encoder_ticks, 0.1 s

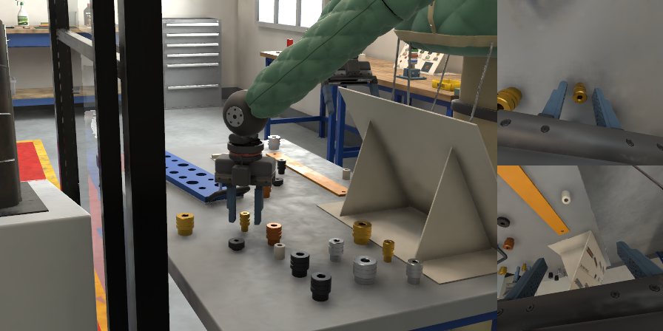R joints 15 37 -59 142 35 -77 -2, 377 25 181, 12 56 -82, -98 21 0, 110. L joints 85 37 -126 89 -94 50 -73, 777 258 30, 0 0 -100, -79 61 0, 40. Torso joints 896. Base. Camera 1263 1331 462, -40 -88 -27, -91 41 1
2216,2474,1379,3661,2448,1173,2021,110,3013,2474,612,3056,974,2620,1215,40,896,0,0,2048

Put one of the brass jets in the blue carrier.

2216,2473,1379,3661,2448,1173,2021,110,3013,2474,612,3056,974,2620,1215,14,896,0,0,2048
